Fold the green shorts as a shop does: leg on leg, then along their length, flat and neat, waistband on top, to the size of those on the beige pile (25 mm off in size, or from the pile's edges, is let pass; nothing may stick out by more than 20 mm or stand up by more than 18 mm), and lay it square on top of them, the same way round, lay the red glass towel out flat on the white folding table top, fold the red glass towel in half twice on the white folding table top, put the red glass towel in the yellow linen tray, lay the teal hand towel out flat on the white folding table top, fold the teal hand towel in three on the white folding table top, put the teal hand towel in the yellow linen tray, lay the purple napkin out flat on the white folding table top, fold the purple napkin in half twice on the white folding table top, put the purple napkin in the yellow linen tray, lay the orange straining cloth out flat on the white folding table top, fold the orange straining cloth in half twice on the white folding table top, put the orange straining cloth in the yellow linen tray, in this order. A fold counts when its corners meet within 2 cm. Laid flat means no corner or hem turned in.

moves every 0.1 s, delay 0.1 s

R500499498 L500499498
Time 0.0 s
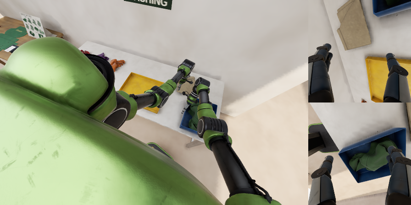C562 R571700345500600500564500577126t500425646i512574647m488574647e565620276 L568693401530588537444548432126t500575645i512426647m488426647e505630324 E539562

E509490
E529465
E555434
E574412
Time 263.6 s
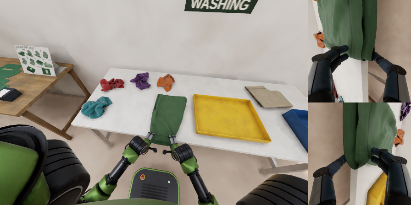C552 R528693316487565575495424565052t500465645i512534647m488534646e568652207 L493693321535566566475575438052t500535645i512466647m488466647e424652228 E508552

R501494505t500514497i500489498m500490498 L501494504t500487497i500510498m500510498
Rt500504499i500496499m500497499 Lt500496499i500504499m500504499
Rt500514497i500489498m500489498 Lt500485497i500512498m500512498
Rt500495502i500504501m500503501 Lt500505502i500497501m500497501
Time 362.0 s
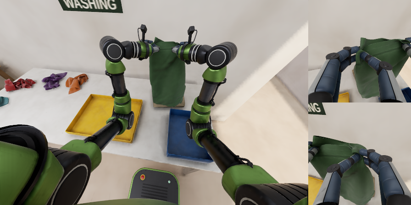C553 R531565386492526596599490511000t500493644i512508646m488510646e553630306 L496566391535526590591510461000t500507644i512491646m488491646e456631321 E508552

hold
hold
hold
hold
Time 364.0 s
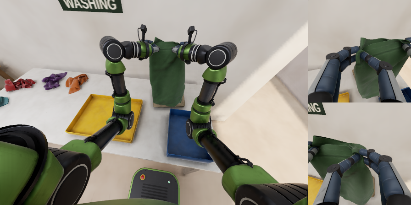C553 R531565386492526596599490511000t500493644i512508646m488510646e553630306 L496566391535526590591510461000t500507644i512491646m488491646e456631321 E508552

hold
hold
hold
hold
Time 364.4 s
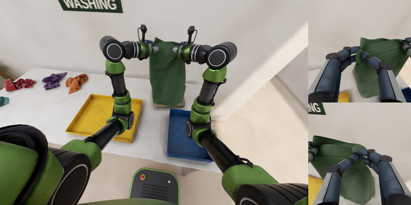C553 R531565386492526596599490511000t500493644i512508646m488510646e553630306 L496566391535526590591510461000t500507644i512491646m488491646e456631321 E508552

hold
hold
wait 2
B501500500
B508499503
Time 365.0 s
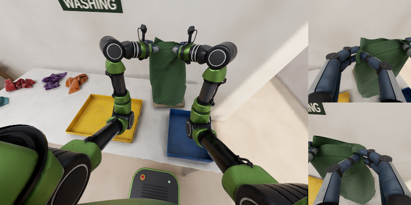C553 R531565386492526596599490511000t500493644i512508646m488510646e553630306 L496566391535526590591510461000t500507644i512491646m488491646e456631321 E508552

B519497508
B529496512
B534495514
B531495512
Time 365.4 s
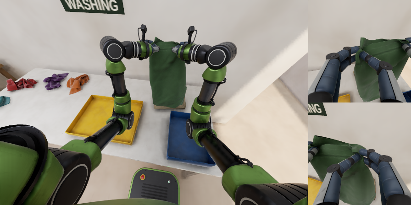C551 R529562388490526596599490513000t500493644i512508646m488510646e553628310 L494563392533526591592510463000t500507644i512491646m488491646e456629323 E508552

B521497508
Ri500488495
hold
Rm500490496
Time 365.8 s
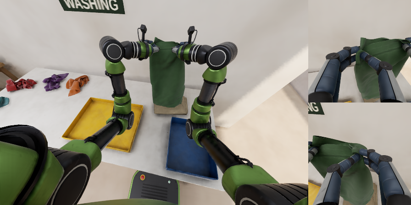C552 R535559386492526596599490511000t500493644i512508646m488510646e556623304 L500560391536527590591510461000t500507644i512491646m488491646e459624319 E508552

Rt500514493i500487494m500489495
Rt500512494i500489495m500491496
hold
hold
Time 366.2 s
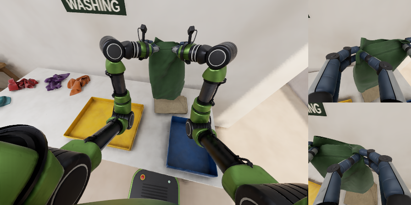C552 R530561385492526596599490511000t500493644i512508646m488510646e553626306 L496562390535526590592510462000t500507644i512491646m488491646e456627320 E508552

Rt500513494i500488495m500490496
Rt500512494i500489495m500491496
hold
hold
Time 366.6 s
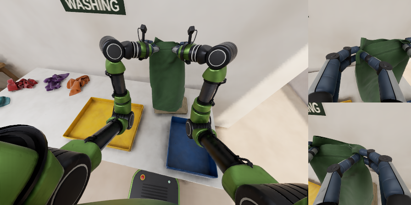C552 R538561385491526596599490512000t500493644i512508646m488510646e561626305 L503562389534526590592510462000t500507644i512491646m488491646e464627319 E508552

hold
hold
hold
hold
